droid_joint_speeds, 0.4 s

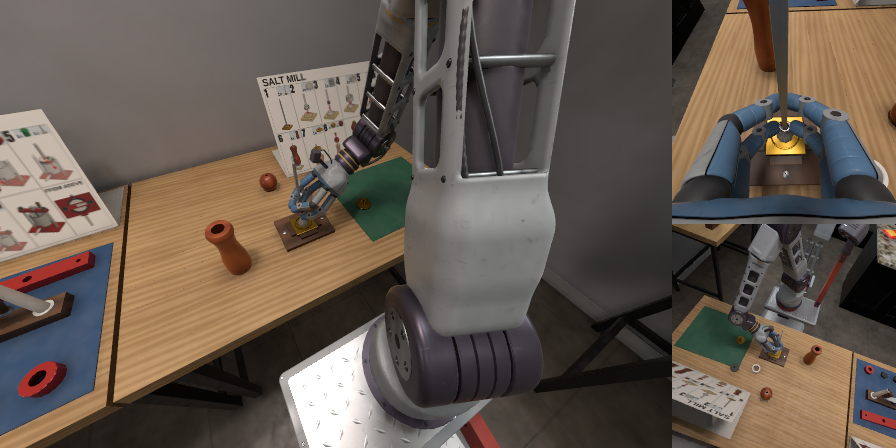R joints 22 28 128 56 67 -66, 694 44 79, 0 82 -57, 100 0 0, 0, tips 18 -7 146, 18 6 146, -18 13 147, -18 -12 147. Torso joints 355. Camera 299 153 483, 57 -31 -76, -48 -88 0

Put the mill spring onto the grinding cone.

[0.00, 0.03, 0.00, 0.01, -0.02, -0.03, 1.00, 0.000, 0.000, 0.000, 0.000, 0.000, 0.000, 0.000, 0.000, 0.000, 0.000, 0.000, 0.000, 0.000]
